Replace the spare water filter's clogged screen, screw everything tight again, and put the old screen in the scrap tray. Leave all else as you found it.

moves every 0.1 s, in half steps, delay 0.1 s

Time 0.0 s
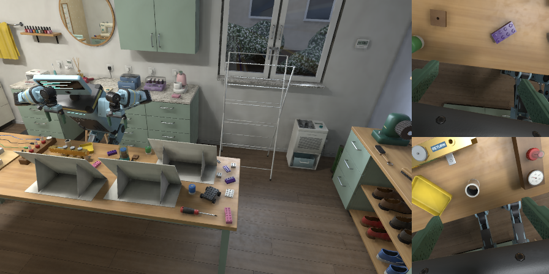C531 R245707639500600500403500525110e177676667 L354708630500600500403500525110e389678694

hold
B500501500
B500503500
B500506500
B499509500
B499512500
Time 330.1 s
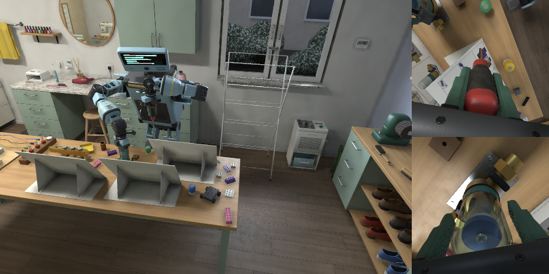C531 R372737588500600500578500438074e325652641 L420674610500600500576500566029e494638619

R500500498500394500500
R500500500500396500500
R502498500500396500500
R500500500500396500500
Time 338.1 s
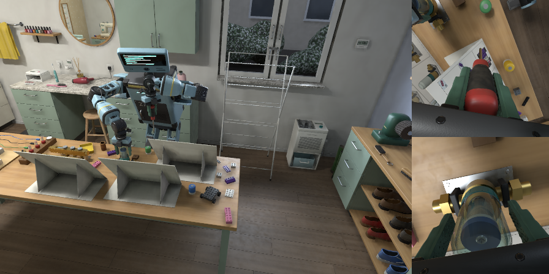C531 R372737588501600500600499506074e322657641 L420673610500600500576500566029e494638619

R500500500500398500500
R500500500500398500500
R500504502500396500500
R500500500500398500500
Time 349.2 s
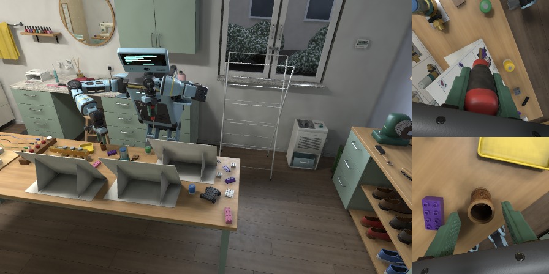C531 R318746636499600500423500563058e267662686 L420673610500600500575500566029e494638619

R498528502500498500503
R498514500
R500506500500500500495
hold
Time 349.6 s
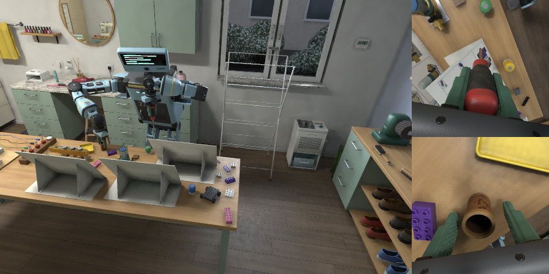C531 R317753636499600500422499562061e267664684 L420674610500600500576500566029e494638619

hold
hold
hold
R502500502500500500496
R504500501
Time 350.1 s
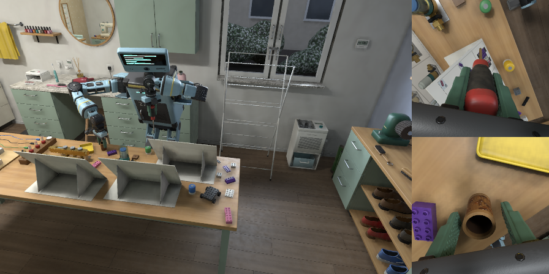C531 R317753636499600500422499562052e267664684 L420673610500600500576500566029e494638619

R504500501500500500496
hold
R500500500500500500496
hold
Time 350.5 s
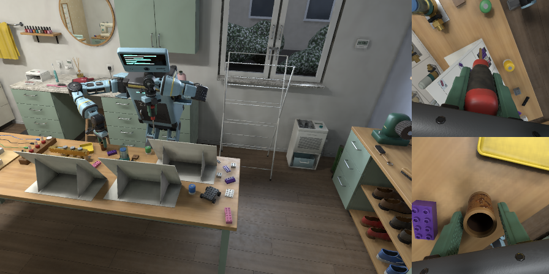C531 R318753636499600500422499562044e268664684 L420673610500600500576500566029e494638619

R500500500500500500496
hold
R500500500500500500496
hold
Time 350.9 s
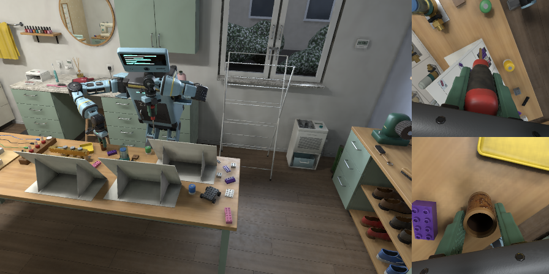C531 R318753636499600500422499562037e268664684 L420673610500600500576500566029e494638619

R500500500500500500496
hold
R500500500500500500496
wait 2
R498488498
R496476499
R494464499
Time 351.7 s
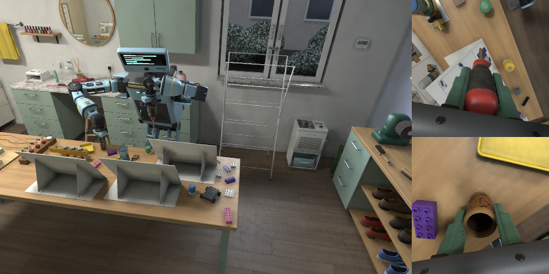C531 R318751636499600500422499562037e267663684 L420673610500600500576500566029e494638619

R494460499
R489458496
R483462495500502500500
R468474494500506500500
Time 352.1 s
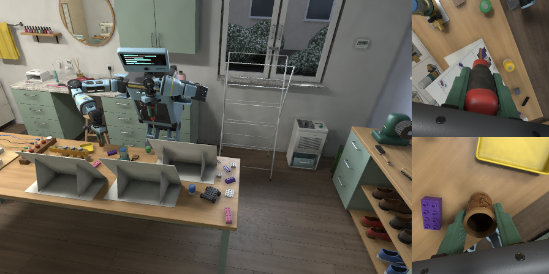C531 R315741635499600500422500562037e266660688 L420673610500600500576500566029e494638619

R456490493500508500500
R451498492500510500500
R449500492500510500500e492496522
R447500490500510500500
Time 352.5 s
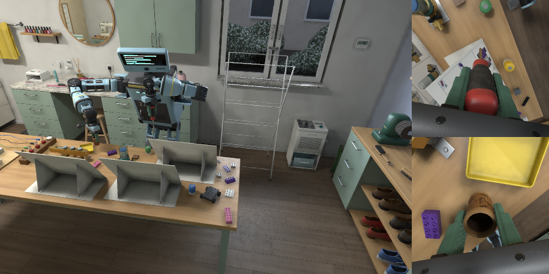C531 R306740634500600500426500567037e264660693 L420673610500600500576500566029e494638619

R449500490500510500500
R449500490500510500500
R449500490500510500500
R458510492500508500500
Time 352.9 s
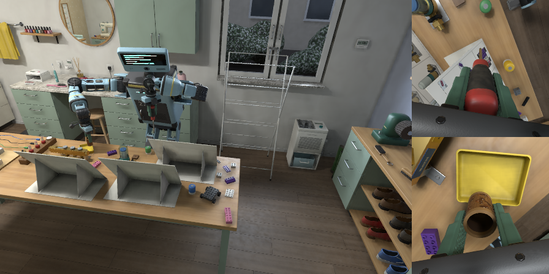C531 R295740632500600500431500572037e262660697 L420674610500600500576500566029e494638619

R467522497500506500500
R477530499
R487532498
R494528499
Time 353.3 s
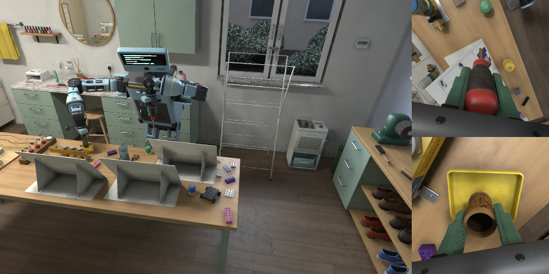C531 R289745631500600500434500575037e262662698 L420673610500600500576500566029e494638619

R496520501
R498510500
R500504500
hold
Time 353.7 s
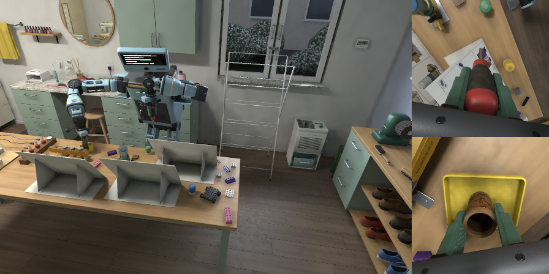C531 R288749631500600500433500575037e262663697 L420673610500600500576500566029e494638619

hold
R500506500
R500512502
R500512502
R500510500
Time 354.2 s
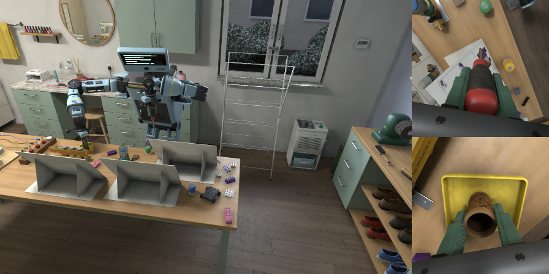C531 R288750631500600500433500575037e262664697 L420673610500600500576500566029e494638619

R500510500
R500508500
R502506500
hold
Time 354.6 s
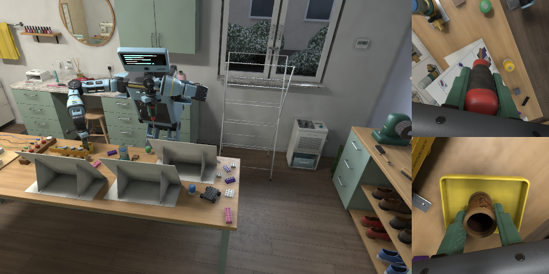C531 R288752631500600500434500575037e262665696 L420673610500600500576500566029e494638619

R500506500
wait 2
R500504500500500500505
R500502500500500500519
R500500500
hold
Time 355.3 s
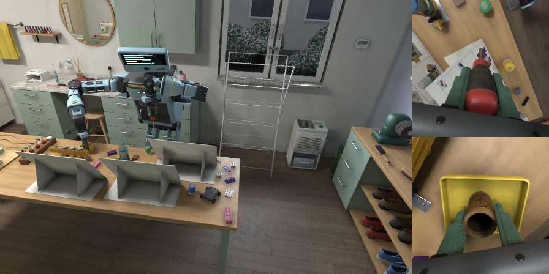C531 R288752631500600500434500575048e262665697 L420674610500600500576500566029e494638619

hold
hold
hold
R500484500e500488502 L494502501504494501500
R500464500 L488506502511488502500
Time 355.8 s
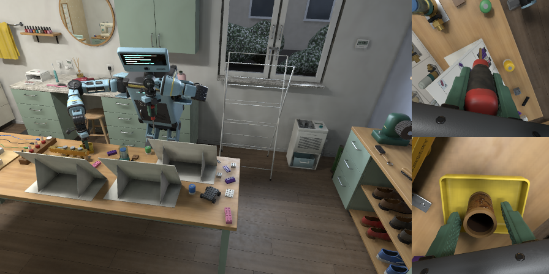C531 R288752631500600500434500575056e262664697 L420673610500600500575500566029e494638619

R502446500 L484508501517482503500
R502438502 L478510502519480502500
R510432500500496500500 L476508501521478504500
R518432500500490500500 L476508503521476504500
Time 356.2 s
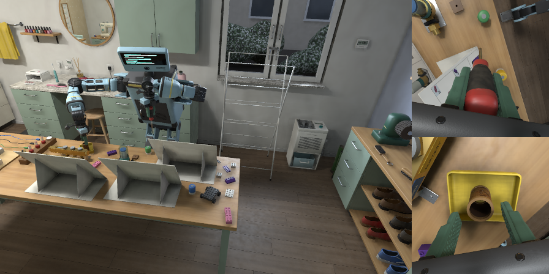C531 R289739631500600500433500575056e262660700 L416675611498599512566492575029e490640617

R533436499500480500500 L478512502524476505500
R547440499498474500503e504472491 L476510503524476505500
R553444499498470500500 L474508503521476504500
R553444499498470502495 L474508501521476504500
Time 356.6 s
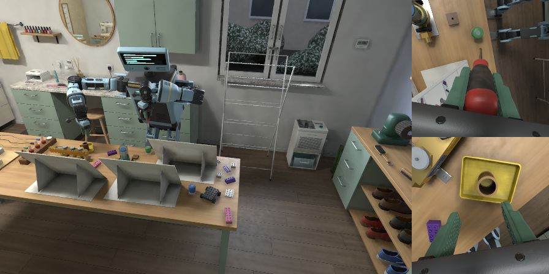C531 R295727631500600499424501565059e262656700 L411677611492596526554482582029e489643616

R555442497496470501500 L470504502521476504500e491508496
R555448499498470500500 L472510502523476503500
R555446497498470500500 L475510499524476505500
R555450499498470500500 L478514501524474505500
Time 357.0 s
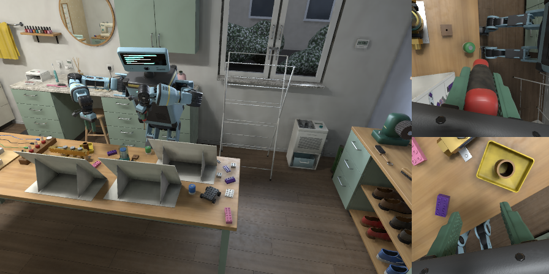C531 R307715631499600496412501547054e264650696 L405678612483591539539470587029e486646614

R555444497496470501500 L474506501521474504500
R555446497498470500500 L473504499521476504500
R553446497498470500503 L473506499523476503500
R555446497498470500500 L473510497524476505500
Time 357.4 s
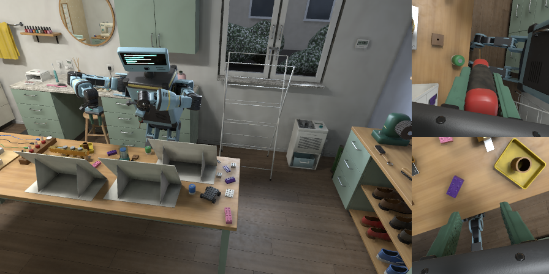C531 R320702630499600494403501523055e268643690 L399681612471581551522454586029e485652612

R557446501496468501495 L475510499522476506500e502516498
R557450501496470503500 L476506501521476504500
R555456497493470504500 L473506497523476503500
R552466493489472504500 L471508496523476503500
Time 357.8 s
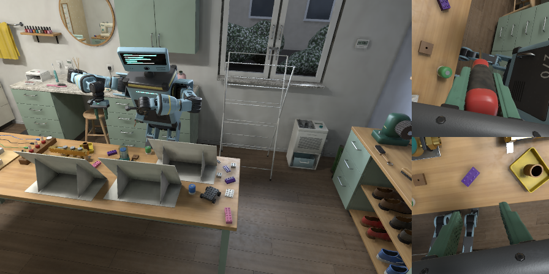C531 R331692630500600491400500503052e272638685 L394682611460572557510442581029e485654612

R549474492484472503500e523476483 L473508497522476506500
R549480492484472503500 L475506499522476506500
R551482492483472506500 L475506499523474503500
R552482487481474506503 L474502495521476504500
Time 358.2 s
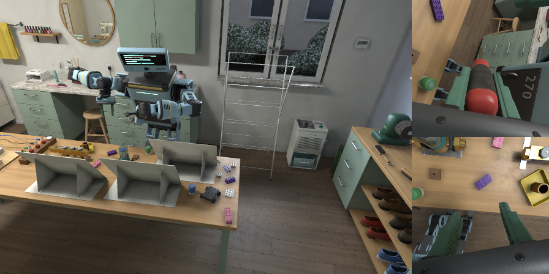C531 R342686629499598481402496482052e277633681 L388685611448561560498429571029e486661612

R551484488483474506500 L479506496519478504500
R549484490483472506497e525480483 L481506498517482505500e506528501
R553482489482472504500 L485504499513486503500e502530500
R553482489482472504500 L490504500509490502500
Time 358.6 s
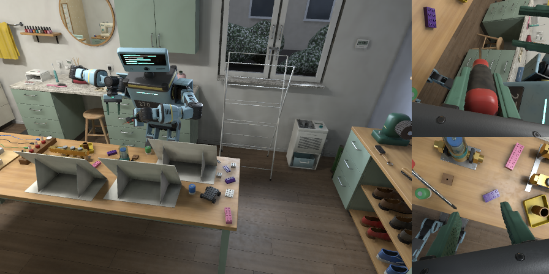C531 R353682626500595468408488463054e283629676 L384685610437551559489419558029e487665612

R552484487483472506500 L496500499
R552484487481472506500
R555484489480474504500
R555484489482474504500e531482483
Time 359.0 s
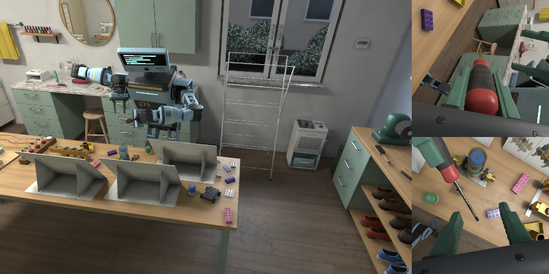C531 R366678623505589455419477446051e290625670 L382686610434548558488417555029e488668612

R552490487488480502500 L500502498502500500500
R544496485492488502500 L500502498
R534504487
R524504489
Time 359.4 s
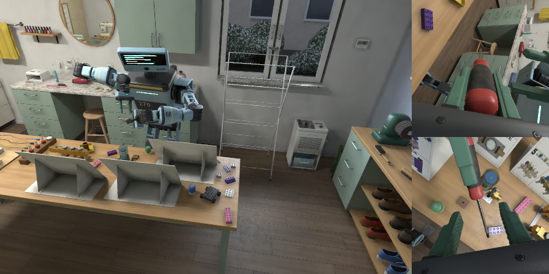C531 R375677621509585449427471438051e295623667 L382686610434548558487417554029e487668612

R513502493
hold
hold
R499508496500500500503
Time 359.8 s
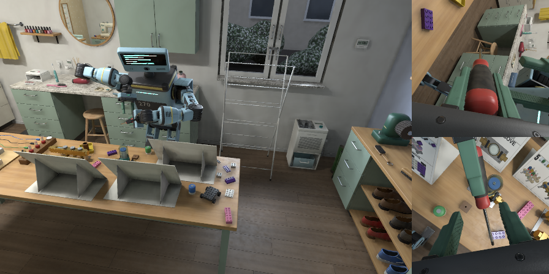C531 R378677619509585448427470438051e298623665 L382686610434548558487417554029e487668612

R500514492500500502497
R502522487
R501526484500500500496
R502530481
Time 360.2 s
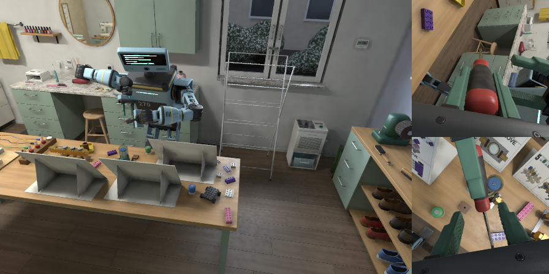C531 R379681617508585449427470438048e299625663 L382686610434548558487417554029e487668612

R502530481
R503530483
R502526487
R502518489500500500503
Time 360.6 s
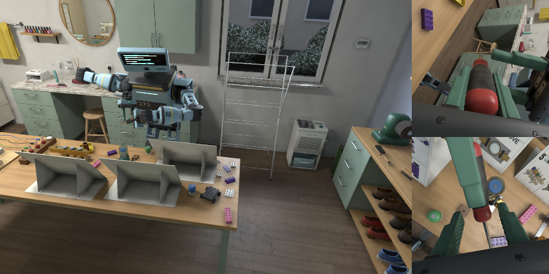C531 R379687613509585449427470438048e300628660 L382686610434548558487417554029e487668612

R500512492
R501506496500500500496
R500502498
hold
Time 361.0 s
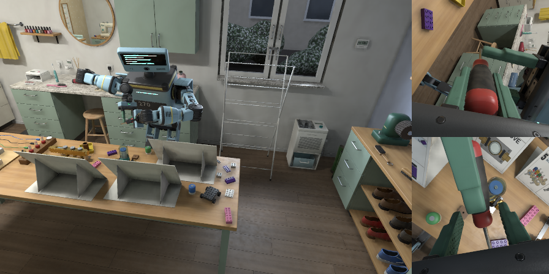C531 R379689612509586449427470438046e301630659 L382686610434548558487417554029e487668612

hold
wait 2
R500500500500500500490
R498500500500500500460
R498500500500500500462
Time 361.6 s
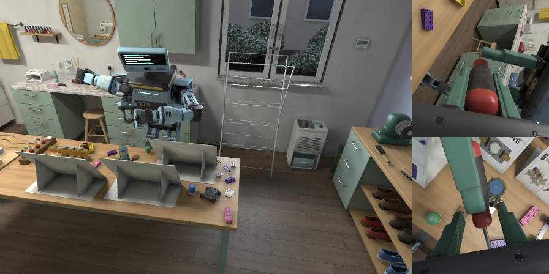C531 R379689612509585449427470438038e300630659 L382686610434548558487417554029e487668612

hold
hold
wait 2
L500498500500500500527
hold
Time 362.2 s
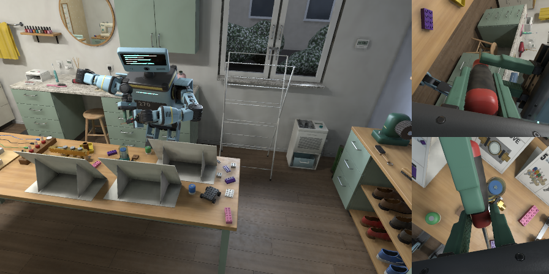C531 R379689612509585449427470438026e300630659 L382686610434548558487417554036e487668612

hold
hold
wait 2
L504498497
L513492491
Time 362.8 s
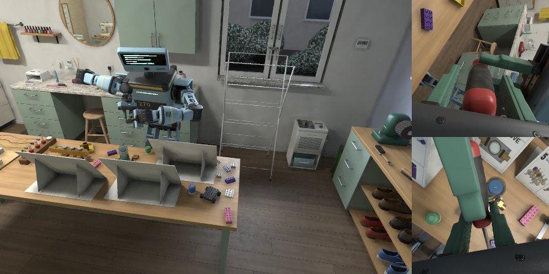C531 R379689612509586449427470438026e300630659 L382686610434548558487417554056e487668612

L523484483
L532478475
L538474468
L544470464
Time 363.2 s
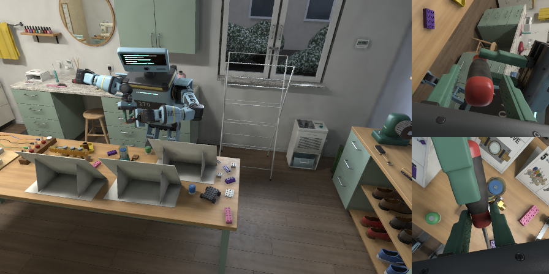C531 R379689612509585449427470438026e300630659 L386683606434548558487417554056e489667612

L545466462
L545464462e509496502
Re503492504 L540470465
L531480471
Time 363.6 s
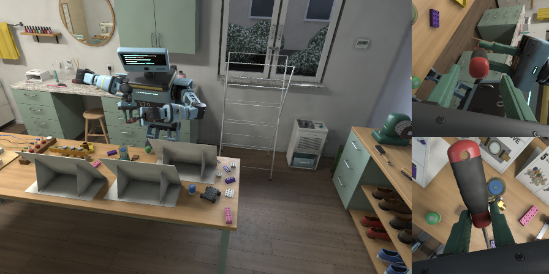C531 R379689612509585449427470438026e300630659 L396676598434548558488417554056e492665613

L519484482
hold
hold
hold
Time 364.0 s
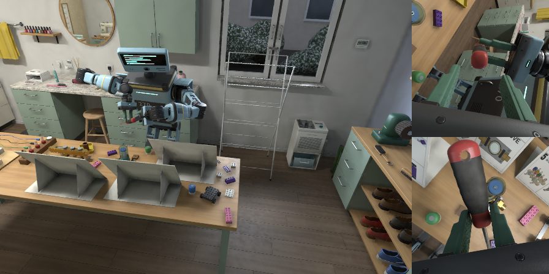C531 R379689612509585449427470438026e300629659 L401672594434547558487417554056e492664613

L500500500
B500501500
B498504500
B496507500
B495511500
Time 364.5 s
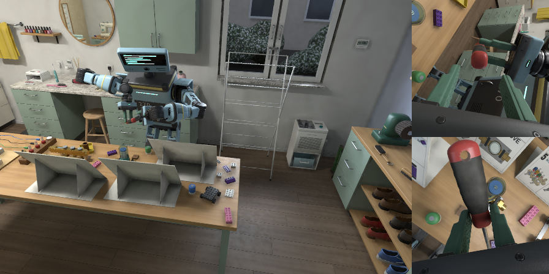C531 R379689612509586449427471438026e301629659 L401672594434548558487417554056e493664613

B493515500
B492519500
B490523500
B489526500
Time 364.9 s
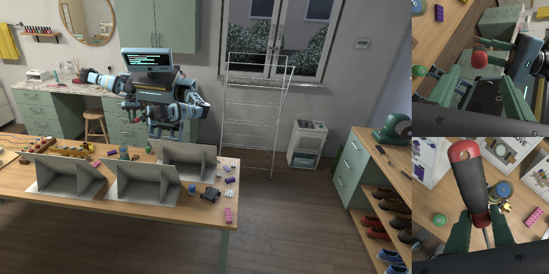C531 R386689613509585449427470438026e308629661 L408672595434548558487417554056e499664615

B487528500
L502500502 B486531500
B485533499
B484535499
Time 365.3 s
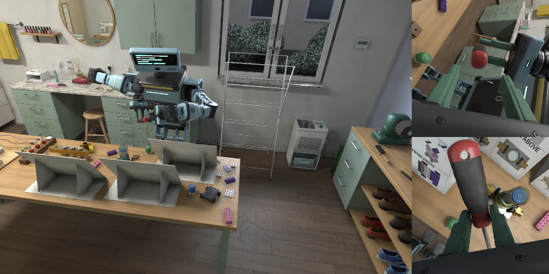C531 R399689616509585449427470438026e321629663 L421672598434548558487417554056e512664617

B483537500
B483538500
B483538500
B483539500
